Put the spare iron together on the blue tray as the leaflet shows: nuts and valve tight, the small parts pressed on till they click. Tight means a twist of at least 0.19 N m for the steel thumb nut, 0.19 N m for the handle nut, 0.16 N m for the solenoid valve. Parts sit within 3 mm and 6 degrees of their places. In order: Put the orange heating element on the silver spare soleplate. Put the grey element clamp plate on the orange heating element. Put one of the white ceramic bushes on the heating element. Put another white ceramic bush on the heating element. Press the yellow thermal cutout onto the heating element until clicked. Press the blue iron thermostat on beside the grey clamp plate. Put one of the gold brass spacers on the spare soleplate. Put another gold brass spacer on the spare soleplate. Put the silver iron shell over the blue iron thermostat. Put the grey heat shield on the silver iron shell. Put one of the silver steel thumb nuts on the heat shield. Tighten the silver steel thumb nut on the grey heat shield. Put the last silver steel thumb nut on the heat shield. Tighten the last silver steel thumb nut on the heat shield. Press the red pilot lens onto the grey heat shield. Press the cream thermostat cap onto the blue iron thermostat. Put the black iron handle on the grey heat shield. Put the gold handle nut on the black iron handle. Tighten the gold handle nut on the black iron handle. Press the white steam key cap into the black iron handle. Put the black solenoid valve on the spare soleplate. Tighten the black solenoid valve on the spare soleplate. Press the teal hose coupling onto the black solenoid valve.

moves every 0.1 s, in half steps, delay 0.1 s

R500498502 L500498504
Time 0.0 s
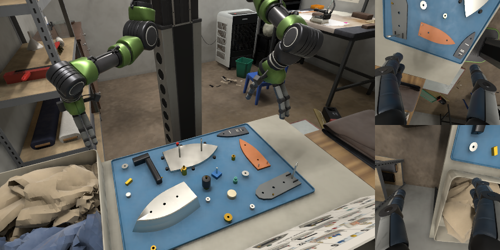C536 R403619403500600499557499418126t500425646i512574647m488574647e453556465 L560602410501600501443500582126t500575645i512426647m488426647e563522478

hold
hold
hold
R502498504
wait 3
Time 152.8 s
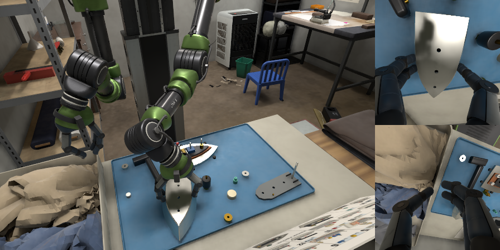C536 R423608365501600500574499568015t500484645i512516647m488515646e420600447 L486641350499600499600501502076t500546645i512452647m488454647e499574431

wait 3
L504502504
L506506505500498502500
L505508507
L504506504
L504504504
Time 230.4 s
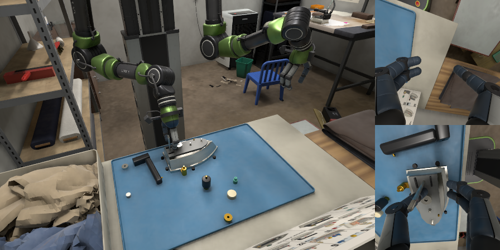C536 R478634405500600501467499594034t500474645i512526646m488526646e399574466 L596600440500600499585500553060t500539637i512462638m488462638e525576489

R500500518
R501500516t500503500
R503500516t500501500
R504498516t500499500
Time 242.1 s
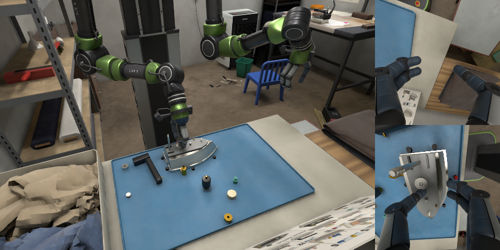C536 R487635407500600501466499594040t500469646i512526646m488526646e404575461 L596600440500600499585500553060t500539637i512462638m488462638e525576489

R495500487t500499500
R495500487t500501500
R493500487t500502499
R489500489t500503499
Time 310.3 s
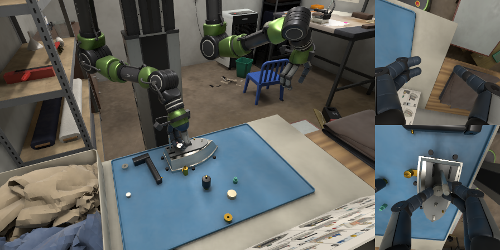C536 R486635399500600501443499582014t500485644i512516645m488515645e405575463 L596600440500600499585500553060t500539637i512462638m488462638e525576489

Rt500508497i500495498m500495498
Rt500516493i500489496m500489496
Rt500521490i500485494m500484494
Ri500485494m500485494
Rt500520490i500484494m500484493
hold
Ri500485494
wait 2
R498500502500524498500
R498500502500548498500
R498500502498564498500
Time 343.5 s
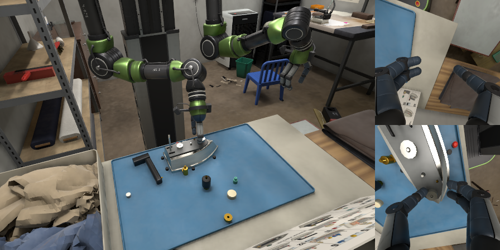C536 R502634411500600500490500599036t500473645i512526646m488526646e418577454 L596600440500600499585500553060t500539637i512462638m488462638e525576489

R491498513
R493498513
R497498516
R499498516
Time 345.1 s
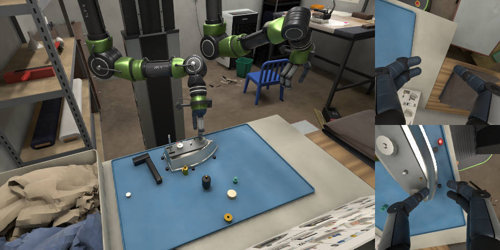C536 R505634419500600500490500600033t500476645i512526646m488526646e419577454 L596600440500600499585500553060t500539637i512462638m488462638e525576489

R514500497
R513500493t500494501
R511500491
R511500491
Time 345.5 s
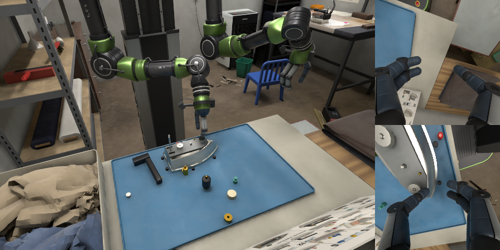C536 R507634419500600500490500599033t500475645i512526646m488526646e421577453 L596600440500600499585500553060t500539637i512462638m488462638e525576489

R509500489t500493501
R505500486
R503502484t500493501
R499502484t500492501
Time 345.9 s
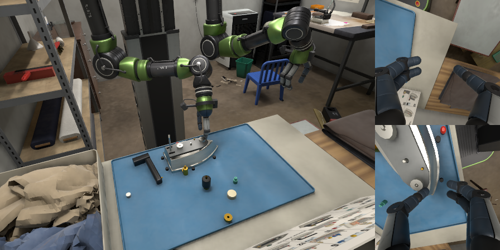C536 R509634417501600500490500599034t500475645i512526646m488526646e423576453 L596600440500600499585500553060t500539637i512462638m488462638e525576489

R498502482
R496500482
R494500483t500493501
R491500485t500495501
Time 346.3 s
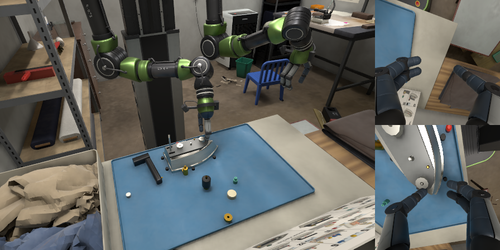C536 R509634414501600500489500599041t500468646i512526646m488526646e424576453 L596600440500600499585500553060t500539637i512462638m488462638e525576489

R489500487t500498501
R489500487t500500501
R489498489t500503500
R491498491t500505499
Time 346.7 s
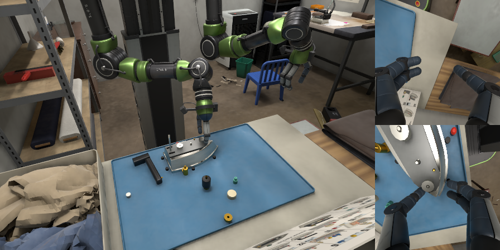C536 R508634411500600500490500599041t500468647i512526646m488526646e423576453 L596600440500600499585500553060t500539637i512462638m488462638e525576489

R489498493t500505499
R487500493t500504499
R486500495t500504499
R484500497t500504499
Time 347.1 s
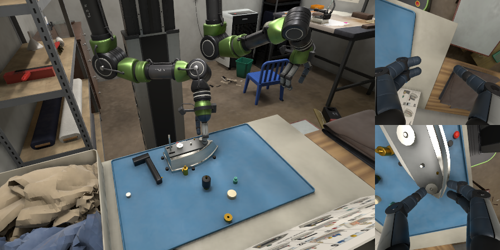C536 R506634410500600500490500599038t500471646i512526646m488526646e422576453 L596600440500600499585500553060t500539637i512462638m488462638e525576489

R484498501
R482498502t500504499
R484498504
R486498505
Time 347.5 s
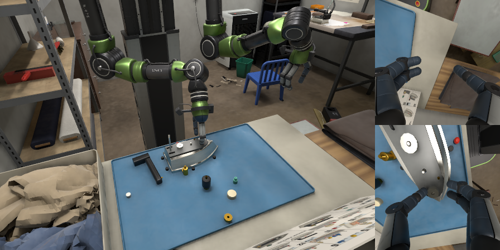C536 R504634410500600500490500599036t500472645i512526646m488526646e420577454 L596600440500600499585500553060t500539637i512462638m488462638e525576489

R487500507
R487500511
R489500513
R489498515
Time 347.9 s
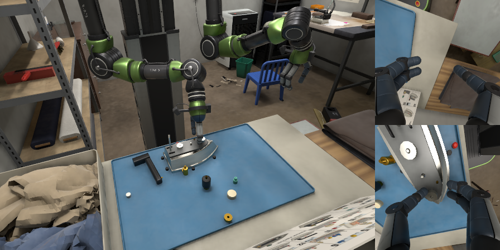C536 R501635412500600500490500599036t500473645i512526646m488526646e418577454 L596600440500600499585500553060t500539637i512462638m488462638e525576489

R491498513t500503500
R495498516
R499500516
R500500518
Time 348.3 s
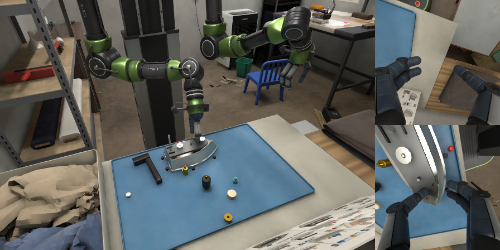C536 R501634414500600500490500600036t500473646i512526646m488526646e416577455 L596600440500600499585500553060t500539637i512462638m488462638e525576489

R500500518
R502500518
R505498514
R509498513
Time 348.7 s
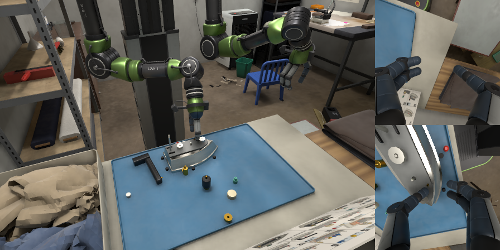C536 R501634416500600500490500600034t500475645i512526646m488526646e416577455 L596600440500600499585500553060t500539637i512462638m488462638e525576489

R511500511
R511500511t500499500
R511500509
R513498507
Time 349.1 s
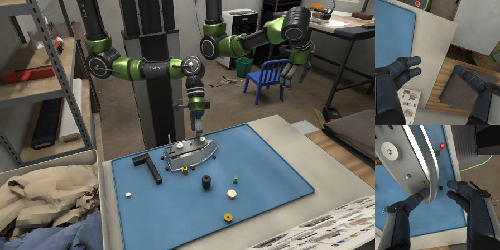C536 R502634418500600500490500600033t500476645i512526646m488526646e417577454 L596600440500600499585500553060t500539637i512462638m488462638e525576489

R516498503t500497500
R516498501t500496500
R516498499t500495501
R516498499t500494501
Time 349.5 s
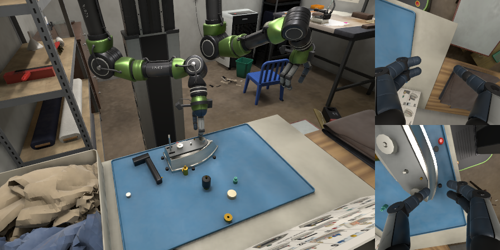C536 R505634419500600500490500600032t500477644i512526646m488526646e419577454 L596600440500600499585500553060t500539637i512462638m488462638e525576489

R514500497t500493502
R513502493t500492502
R513502489
R511502487t500492502
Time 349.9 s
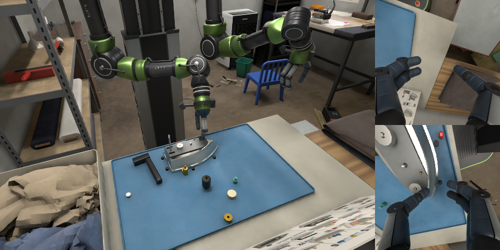C536 R508634418501600500490500599033t500476645i512526646m488526646e422576453 L596600440500600499585500553060t500539637i512462638m488462638e525576489

R509502487t500491502
R505502486t500491502
R501502484t500491501
R499500484t500492501
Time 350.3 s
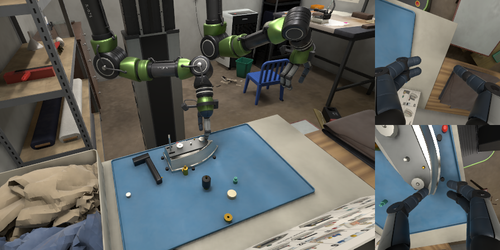C536 R510634416500600500490500599037t500472646i512526646m488526646e424576453 L596600440500600499585500553060t500539637i512462638m488462638e525576489

R499500484
R499500486
R497498488t500499500
R495498489t500502500
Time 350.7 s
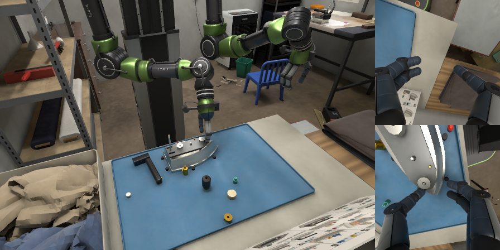C536 R510635413500600500490500599042t500467646i512526646m488526646e425576452 L596600440500600499585500553060t500539637i512462638m488462638e525576489

R493498487t500505499
R493498487t500506499
R491498489
R489498493
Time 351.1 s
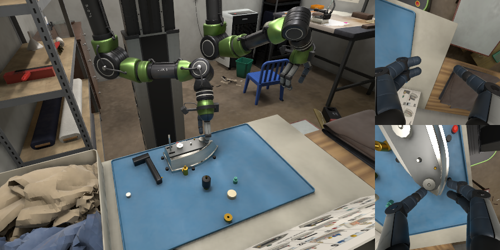C536 R509634411500600500490500599037t500472645i512526646m488526646e424576452 L596600440500600499585500553060t500539637i512462638m488462638e525576489

R484500495
R484500495
R484500495
R486498497
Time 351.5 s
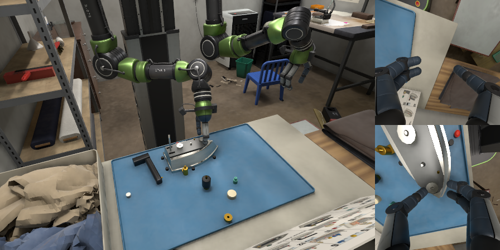C536 R506635410500600500490500599037t500472646i512526646m488526646e423576453 L596600440500600499585500553060t500539637i512462638m488462638e525576489

hold
hold
hold
hold
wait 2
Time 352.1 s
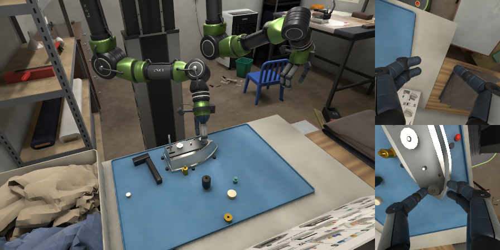C536 R506634409500600500490500599036t500473645i512526646m488526646e422576453 L596600440500600499585500553060t500539637i512462638m488462638e525576489

R498498500
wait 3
R498500502
R494500503
R489500505
R485500507
R483500506
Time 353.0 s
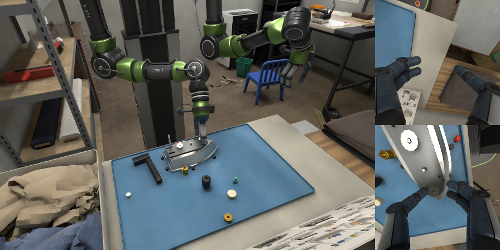C536 R504634410500600500490500599037t500472646i512526646m488526646e421577453 L596600440500600499585500553060t500539637i512462638m488462638e525576489

R483500506
R485500509
R489500513
R489498515t500503499
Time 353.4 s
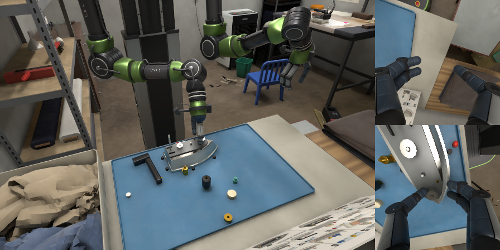C536 R502635411500600500490500599038t500471646i512526646m488526646e418577454 L596600440500600499585500553060t500539637i512462638m488462638e525576489

R491498515
R491498513
R495498516t500504499
R499498516t500504500
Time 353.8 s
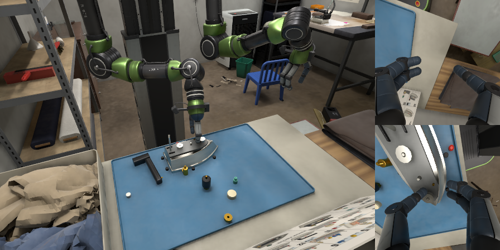C536 R501634413500600500490500599037t500471645i512526646m488526646e416577455 L596600440500600499585500553060t500539637i512462638m488462638e525576489

R500498518t500504500
R502498518t500504500
R502498518
R504498516t500503499
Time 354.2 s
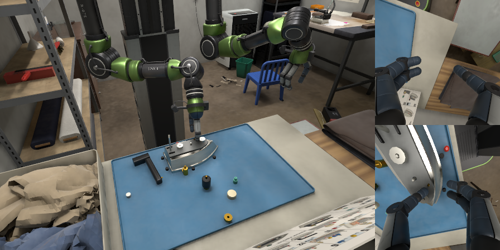C536 R501634416500600500490500600034t500474646i512526646m488526646e416577455 L596600440500600499585500553060t500539637i512462638m488462638e525576489

R509498515
R509498513t500501500
R509500511t500499500
R507500511t500497500
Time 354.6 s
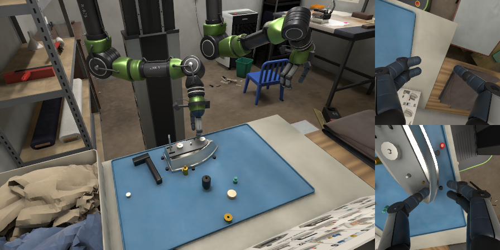C536 R503634418500600500490500599033t500476645i512526646m488526646e417577454 L596600440500600499585500553060t500539637i512462638m488462638e525576489

R509500509t500497500
R512498505
R514500503t500498501
R514500501t500497501
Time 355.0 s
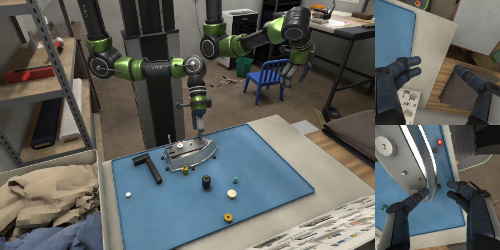C536 R504634419500600500490500599034t500475645i512526646m488526646e418577454 L596600440500600499585500553060t500539637i512462638m488462638e525576489

R512500501
R510500497t500497501
R511498495
R511498493t500496501
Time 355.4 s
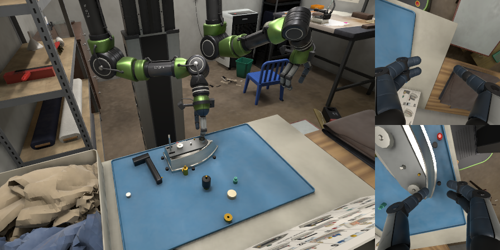C536 R507634419500600500490500599034t500475645i512526646m488526646e421577454 L596600440500600499585500553060t500539637i512462638m488462638e525576489

R513496491
R511498489t500495501
R507498487t500495501
R503500486t500494501
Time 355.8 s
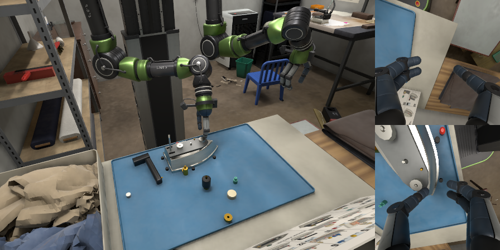C536 R509634417500600500490500599034t500474645i512526646m488526646e423576453 L596600440500600499585500553060t500539637i512462638m488462638e525576489

R499500486
R499500486
R496500484t500494501
R493500485
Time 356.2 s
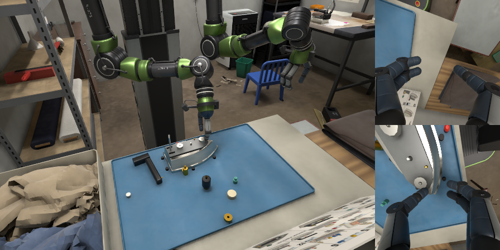C536 R510634415500600500490500599037t500471646i512526646m488526646e424576453 L596600440500600499585500553060t500539637i512462638m488462638e525576489

R491500485
R489498489
R487498489t500499500
R487498491
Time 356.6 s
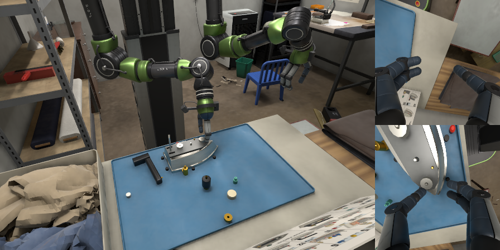C536 R508634412500600500490500599041t500468646i512526646m488526646e424576453 L596600440500600499585500553060t500539637i512462638m488462638e525576489

R487500493t500502499
R486500495t500503499
R486500495t500504499
R484498495
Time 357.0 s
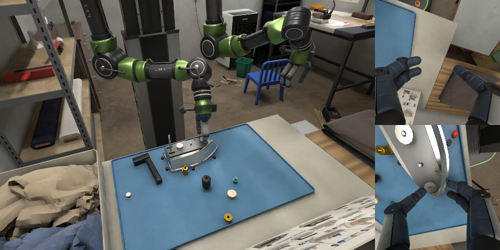C536 R507634411500600500490500599040t500469646i512526646m488526646e422576453 L596600440500600499585500553060t500539637i512462638m488462638e525576489

R484500499t500505499
R482500502
R482502504t500505499
R483502506t500505500
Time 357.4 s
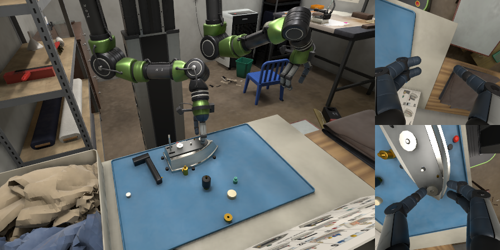C536 R504634410500600500490500599038t500471645i512526646m488526646e420577453 L596600440500600499585500553060t500539637i512462638m488462638e525576489

R485502507t500506500
R487500511
R487500513
R489500515t500506499
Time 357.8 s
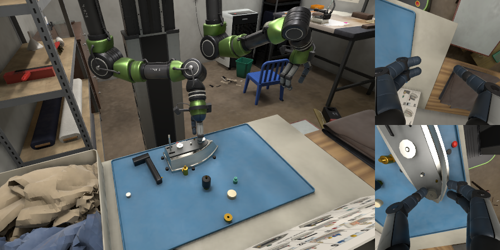C536 R502634412500600500490500599037t500472646i512526646m488526646e418577454 L596600440500600499585500553060t500539637i512462638m488462638e525576489

R491500515
R493500515
R497498516
R499498516
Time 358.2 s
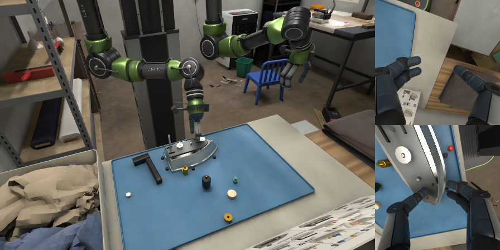C536 R501634413500600500490500600035t500474646i512526646m488526646e416577455 L596600440500600499585500553060t500539637i512462638m488462638e525576489

R500498518t500504499
R500498518t500503499
R503498516t500502499
R505500514t500499499
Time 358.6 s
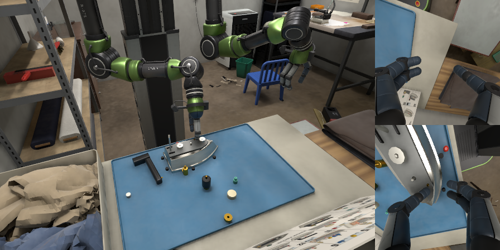C536 R501634416500600500490500599032t500477645i512526646m488526646e416577455 L596600440500600499585500553060t500539637i512462638m488462638e525576489

R507500513t500497500
R507500511t500496501
R507500511
R509500511t500497501
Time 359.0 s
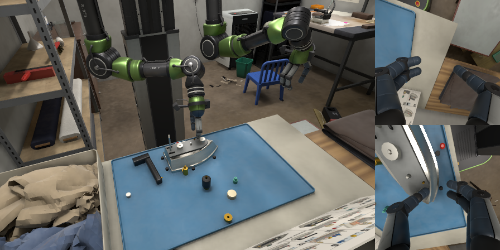C536 R502634418500600500490500599034t500475645i512526646m488526646e416577454 L596600440500600499585500553060t500539637i512462638m488462638e525576489

R511500509
R514500505
R516500503
R518500502t500497500
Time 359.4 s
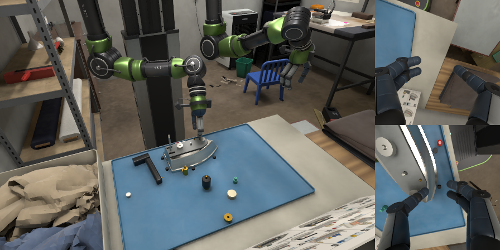C536 R504634419500600500490500600034t500474645i512526646m488526646e418577454 L596600440500600499585500553060t500539637i512462638m488462638e525576489

R516500499t500497501
R512500497t500496501
R511500495
R511500493
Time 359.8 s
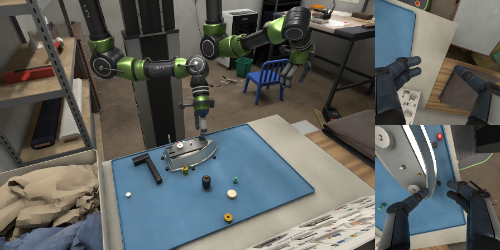C536 R507635419500600500490500599034t500474645i512526646m488526646e421577454 L596600440500600499585500553060t500539637i512462638m488462638e525576489

R513500491t500495501
R509500489
R507500485t500494501
R501500484
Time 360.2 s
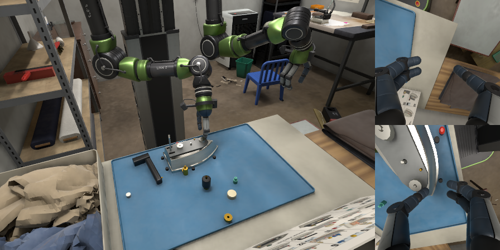C536 R509635417500600500490500599035t500474645i512526646m488526646e423576453 L596600440500600499585500553060t500539637i512462638m488462638e525576489

R499498484t500494501
R497498484t500494501
R496498482
R494500481t500493501
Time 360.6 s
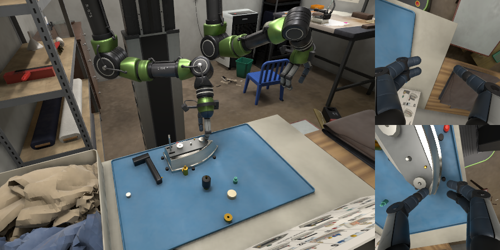C536 R510634415500600500489500599034t500475645i512526646m488526646e424576453 L596600440500600499585500553060t500539637i512462638m488462638e525576489

R490500483
R488500483
R498500504500500500500t500490502
Rt500489502
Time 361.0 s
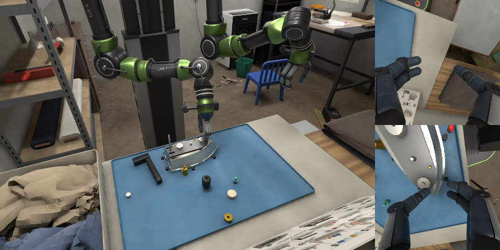C536 R510634414501600500489500599035t500473645i512526646m488526646e424576453 L597600440500600499585500553060t500539637i512462638m488462638e525576489

Rt500488502
Rt500494501
Rt500498500
Rt500501500
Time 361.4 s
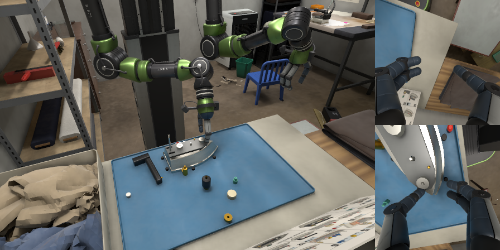C536 R509635414501600500489500599044t500465647i512526646m488526646e424576453 L596600440500600499585500553060t500539637i512462638m488462638e525576489

R500498502500502500500t500503499
R506498503t500504499
R505498494t500505499
R496500482t500505499
